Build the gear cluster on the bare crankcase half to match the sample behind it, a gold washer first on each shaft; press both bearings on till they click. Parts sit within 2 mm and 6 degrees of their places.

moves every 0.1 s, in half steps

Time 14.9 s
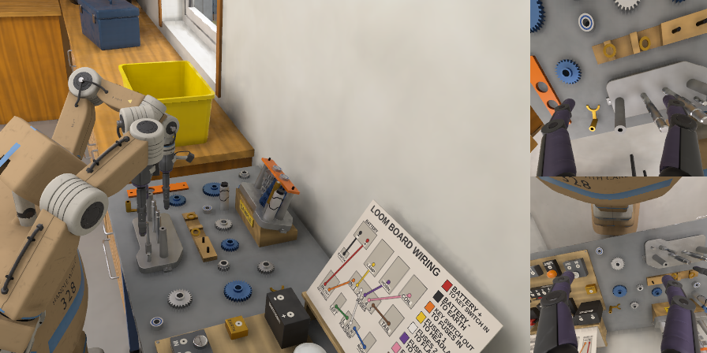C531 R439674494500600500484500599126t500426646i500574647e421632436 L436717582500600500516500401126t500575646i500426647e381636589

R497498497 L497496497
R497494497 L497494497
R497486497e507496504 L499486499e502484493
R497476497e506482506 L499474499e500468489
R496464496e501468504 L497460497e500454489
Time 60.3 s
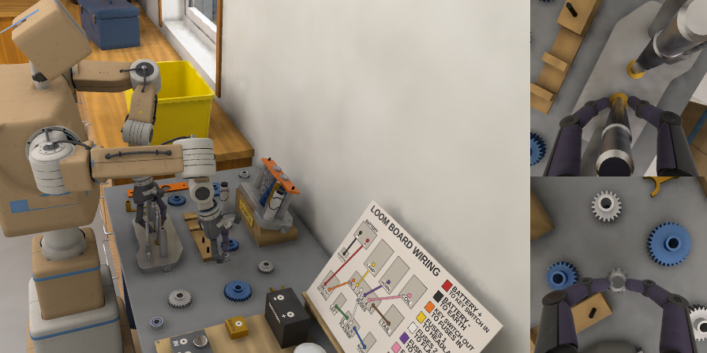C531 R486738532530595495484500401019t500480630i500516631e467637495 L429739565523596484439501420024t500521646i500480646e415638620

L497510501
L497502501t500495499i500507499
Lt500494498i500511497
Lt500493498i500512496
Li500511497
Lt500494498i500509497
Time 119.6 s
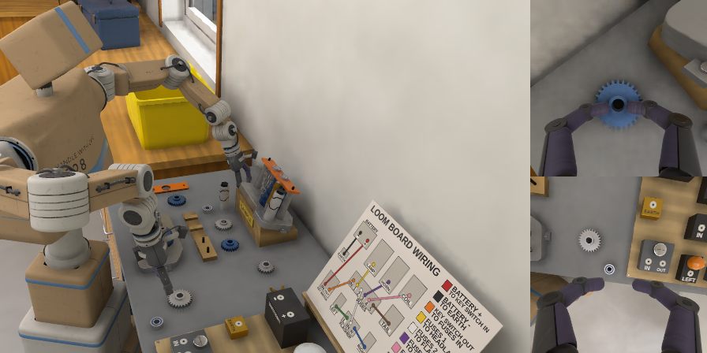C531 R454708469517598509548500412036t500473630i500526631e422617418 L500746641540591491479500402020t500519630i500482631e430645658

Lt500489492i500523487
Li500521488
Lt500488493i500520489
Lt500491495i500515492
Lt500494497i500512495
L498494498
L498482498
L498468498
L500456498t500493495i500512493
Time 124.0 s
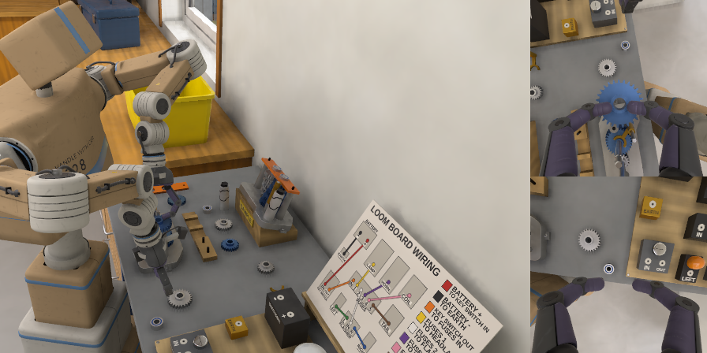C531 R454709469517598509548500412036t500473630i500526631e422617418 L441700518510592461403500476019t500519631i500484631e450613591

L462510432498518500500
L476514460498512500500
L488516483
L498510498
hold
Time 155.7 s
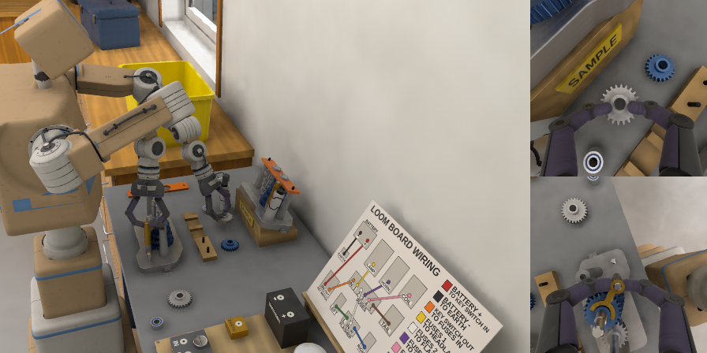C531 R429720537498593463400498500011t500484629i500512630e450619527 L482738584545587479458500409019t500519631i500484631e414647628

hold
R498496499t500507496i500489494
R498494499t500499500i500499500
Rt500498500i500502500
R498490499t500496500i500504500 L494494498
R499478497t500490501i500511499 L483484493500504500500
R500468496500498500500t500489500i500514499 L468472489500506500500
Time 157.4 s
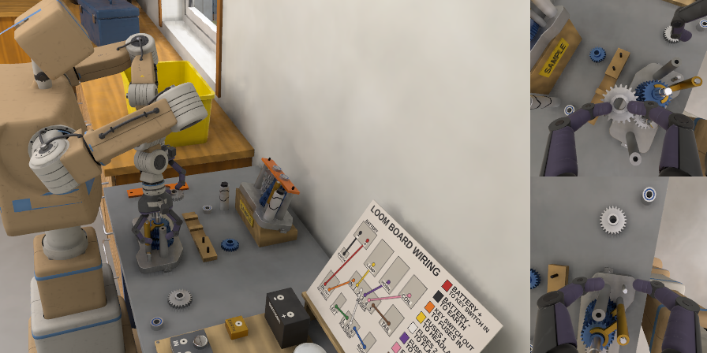C531 R442720520509598480413498450037t500473630i500527631e460612507 L442708570540587470436503423019t500519631i500484631e409622638

R527520457511466505500e535526426 L422474474502514501500e496470483
R528522460509466504500e536540413 L439496479502510501500e504490484
R528524460508466506500e533548405 L464510487499506502500e505508489
R528526460508466508500e526550396 L483516493499504502500
R528526460508466506500e515552391 L494512498
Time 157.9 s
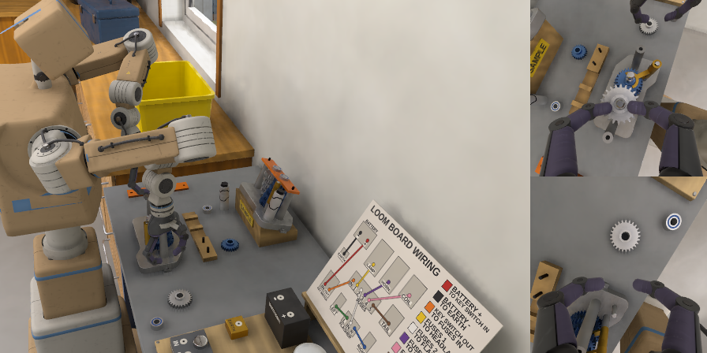C531 R449726510507599491432498426037t500473630i500527631e468622484 L429707565537587467430503429019t500519631i500484631e409619635

R526528459507466505500e505556394
R526530459506464507500e494562394
R526532459506464507500e487552401
R525538461506468507500e483540421
R522542468504472506500e482540438
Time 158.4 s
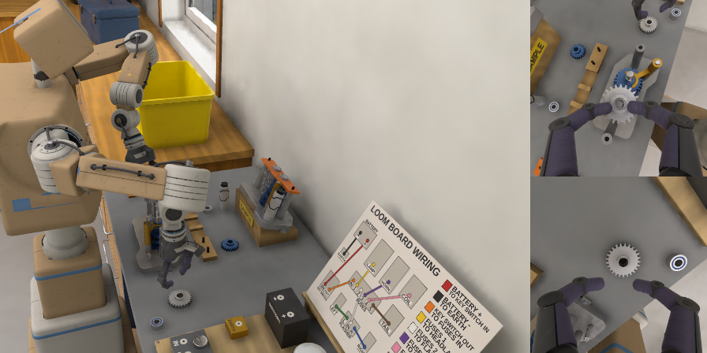C531 R457735500502600498457499410037t500473630i500527631e467635459 L429708565537587467429503429019t500519631i500484631e410620635

R513536479502482505500e486542460
R504524491502492501500
R498512499
hold
hold
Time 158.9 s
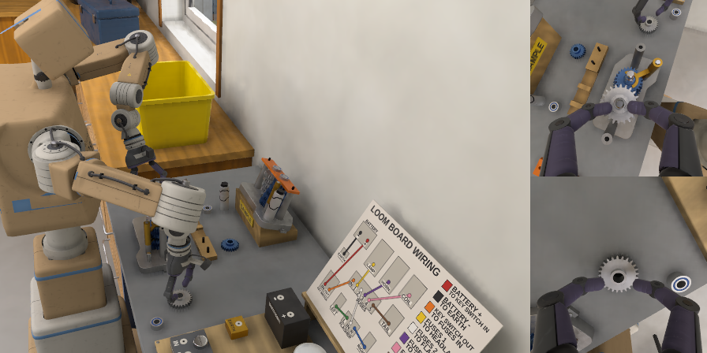C531 R459742497500600500465500406037t500473630i500527631e465641454 L429708565536587467430503429019t500519631i500484631e410620635

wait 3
R496496505
hold
hold
R497496501
hold
hold
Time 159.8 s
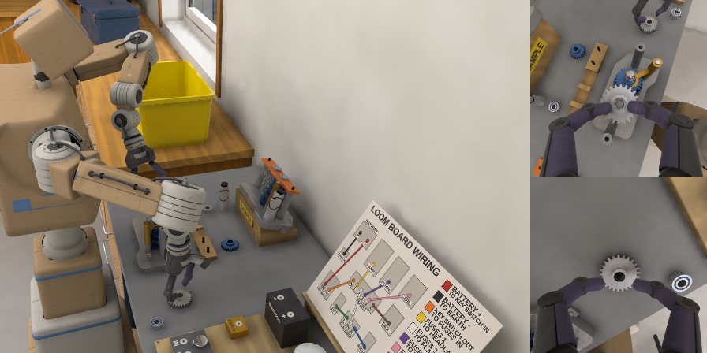C531 R459741497500600500465500406037t500473630i500527631e465641454 L429708565536587467430503429019t500519631i500484631e410620635

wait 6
R498510499500498500500t500505500i500495500 L497502503500502500500
R498522499 L498508506500504500500
R496524498i500495500 L498516506500504500500
R497516501t500502500i500495500 L497518503
R498508499t500502500i500495500 L497522501
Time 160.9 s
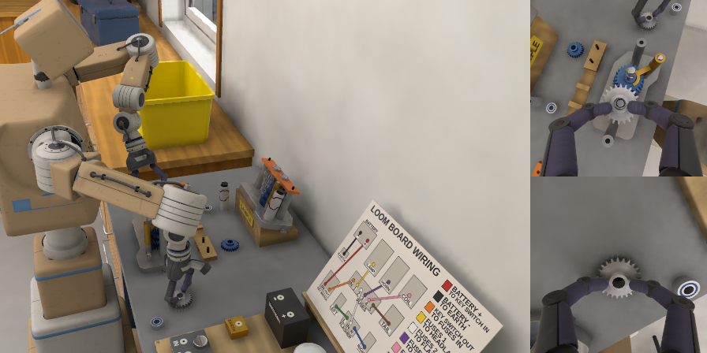C531 R459746497500600500466500406026t500478630i500521631e465644454 L429711566536587466428503431019t500519631i500484631e410623636

Rt500497500i500495500 L496526500
Rt500498500i500499500 L496528500
Rt500503498i500494496 L496530500
Rt500510495i500486491 L497526501
Rt500515493i500479487 L497516501
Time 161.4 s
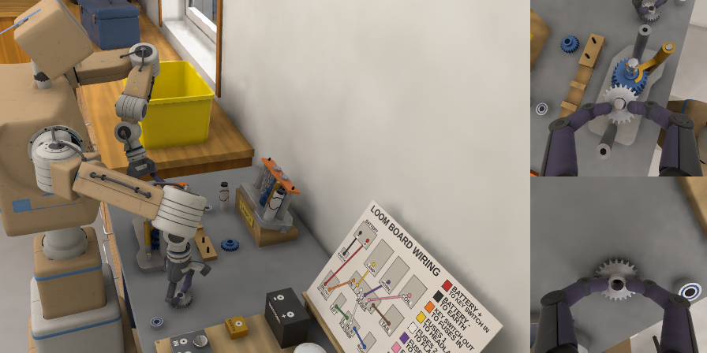C531 R459747497500600500466500406021t500479629i500517630e465644454 L429719565536587466428503431019t500519631i500484631e411631636

Rt500512494 L497508503
Rt500514494i500479489
Rt500514493i500479488
hold
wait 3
R497496501
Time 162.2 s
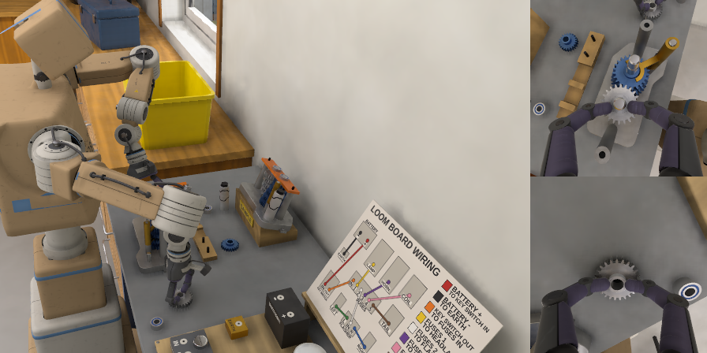C531 R459746497500600500466500406019t500480629i500516630e465644454 L429721566536587466428503431019t500520631i500484631e411632636

R497484501
R497470501
R497458501
R497456503
R497468501
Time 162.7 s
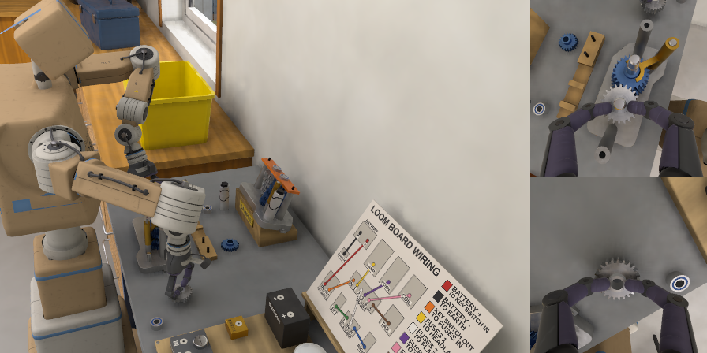C531 R459741497500600500466500406018t500481630i500515630e465640453 L429721566536587466428503431019t500520631i500484631e411632637

hold
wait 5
L497496503
Lt500483488i500522486
hold
hold
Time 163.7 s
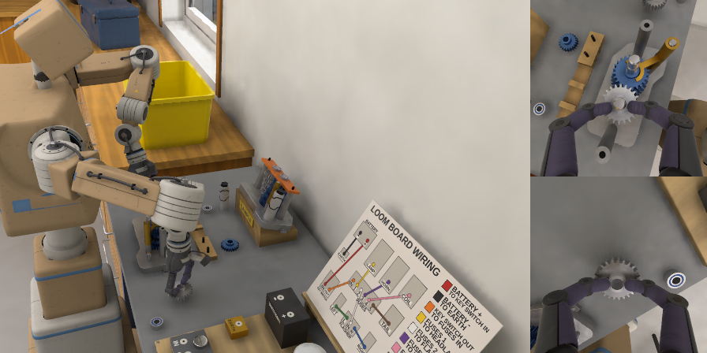C531 R459738497500600500466500406018t500481630i500515630e465639453 L429721566536587466428503431019t500520631i500484631e411632637

L497504503500502500500
L497512503
L497514503
L497512503
L497508503
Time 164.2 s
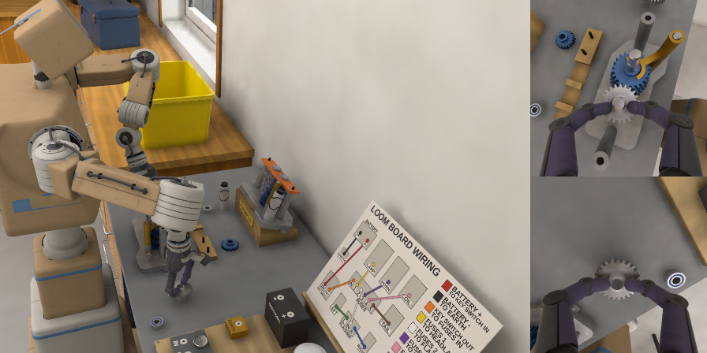C531 R459738497500600500466500406018t500481630i500515630e465639453 L429724566535587466427503431019t500519631i500484631e411635637

hold
hold
hold
hold
R495476507 Lt500491495i500512494
R490454518 L497494503t500501500i500501500
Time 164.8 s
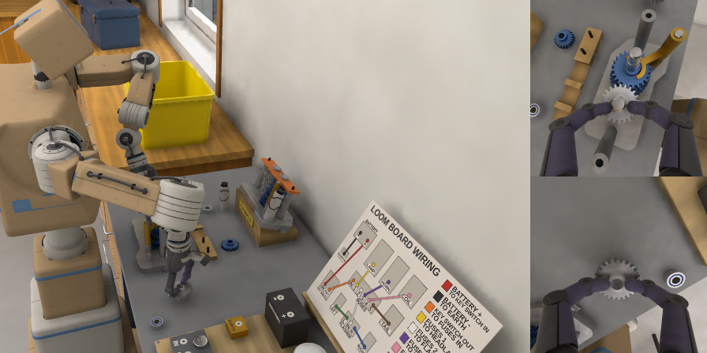C531 R458737497500600500466500406018t500481630i500515630e465639453 L429724566535587466427503431019t500519631i500484631e411636637

R481432540502498501500 L497492503t500502500i500498500
R472422562499494502500t500514491 L497488503t500504500i500495500
R465422579499494502500e518442581 L498476506t500510500i500488500
R459428587498494499500e515442604 L497460512502498501500t500511501i500487500
R457436593500492500500e506446606 L497444540503488503500t500507500i500490499
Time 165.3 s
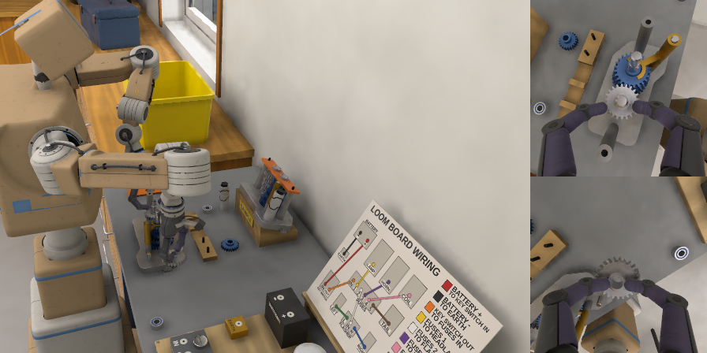C531 R453722510500600500469500405018t500481630i500515630e468626469 L429721567535587466427503431032t500526631i500477631e411631638

R456442596500492500500 L498436568505480504500
R454448600500492500500 L498444594508474508500
R453452602500492500500e476450609 L499456606509470510500t500500499e449442561
R453460602500492500500e467452605 L499470612508468512500e443458565
R453464604502494501500e463466599 L498476614506468511500e438472565
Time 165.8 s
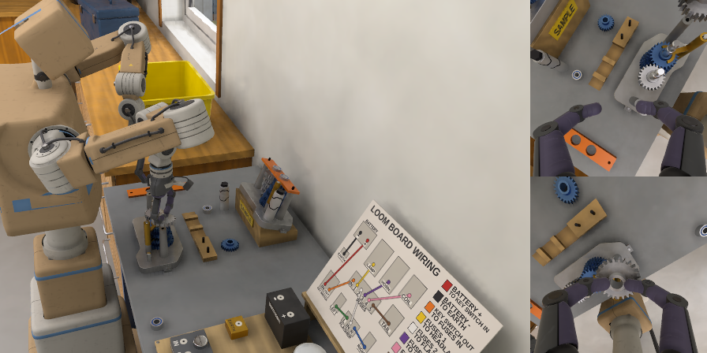C531 R441708538501600499476500403018t500481630i500515630e464614497 L429708590535591479445502417045t500531630i500470630e400616651

R451470607502492501500e460482596 L497480616505468513500e436482566
R453478604502492501500e456492595 L497484616505468513500e434490559
R458496591500494500500 L500490615505468513500e437492552
R466512572502494501500 L499494612505468513500e443500543
R481520542 L500496610505466513500e449506539
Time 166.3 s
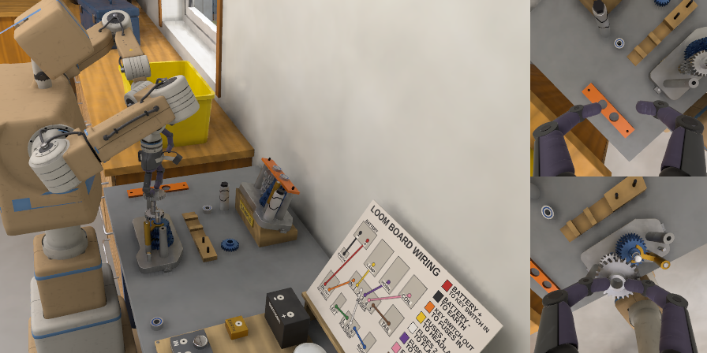C531 R430705563500600499482499402018t500481630i500515630e453613520 L429705621529595491470501405045t500531630i500470630e383613666

R491522516 L501498613504466512500e451508534
R498514499 L502502611503468514500
R500504496 L501508607501468513500
L500514600502470512500
L499522582503476508500
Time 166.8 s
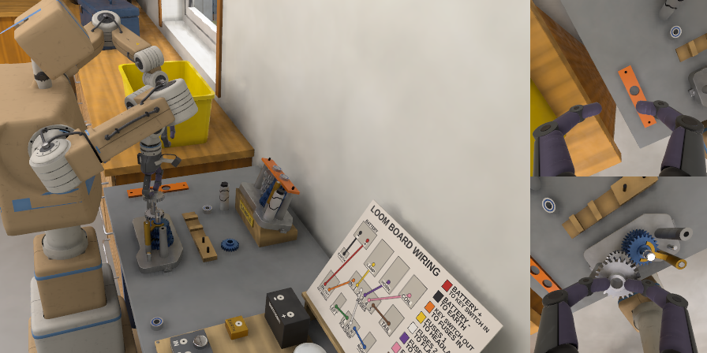C531 R429709565500600500483500402018t500481630i500515630e452615523 L429707650519598499498499400045t500531630i500470630e372617673

L498522547502486505500
L498522521
L498512504
L499504497
Rt500515490i500480488
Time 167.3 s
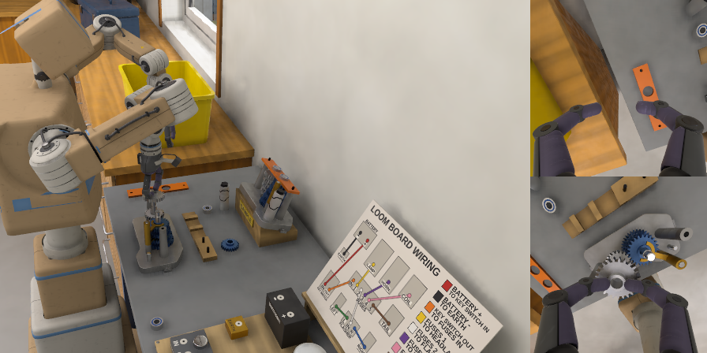C531 R429709565500600500483500402018t500481630i500515630e453615522 L429712657516599501505500400045t500531630i500470630e372620674

hold
hold
hold
R500496496 L500496496
R500498494 L501494492
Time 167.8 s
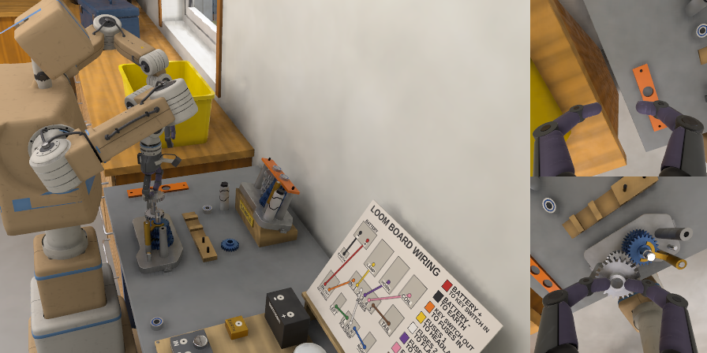C531 R429709565500600500483500402018t500481630i500515630e453615522 L429712656517599501505500400045t500531630i500470630e372620674

hold
hold
hold
R497496497
hold
